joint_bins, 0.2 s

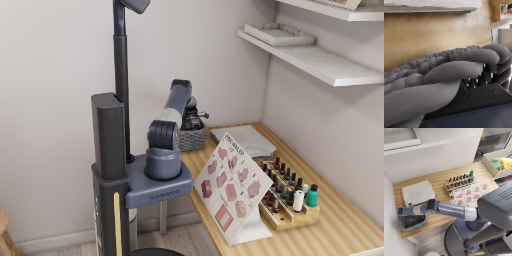R joints -54 84 33 -17 97 -115, 419 386 36, -9 -61 -79, -11 -78 62, 23. Torso joints 534. Base. Camera -482 -1271 1034, 42 80 -44, 89 -45 4

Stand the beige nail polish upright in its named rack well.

128 126 132 129 123 128 53 128 128 128 128
